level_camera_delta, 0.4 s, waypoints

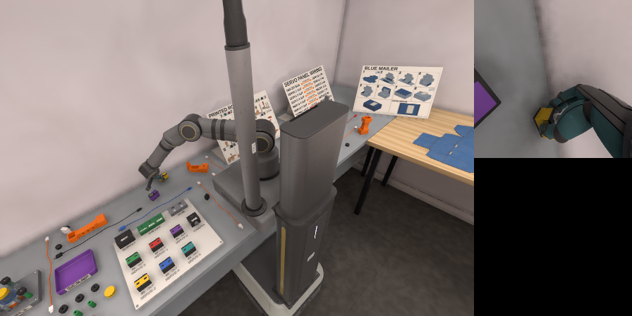R -499 763 849, 31 87 40, -79 0 61, 19, tips 13 24 104, 20 56 105, 5 56 105. Base. Camera 785, -7 62 78, 99 11 0

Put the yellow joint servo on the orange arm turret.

R502487500500502500485t502518494i499490497m499491496 B500500500
